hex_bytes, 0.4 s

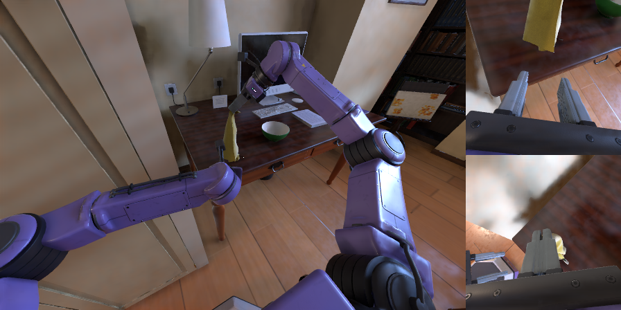R 2 230 535, -66 74 13, 20 0 98, 2. L -14 401 388, 7 61 79, 100 0 -9, 44. Camera 504, 0 65 76, 100 0 0

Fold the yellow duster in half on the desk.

7687F88AA800800800FFF7FF804804800800800882
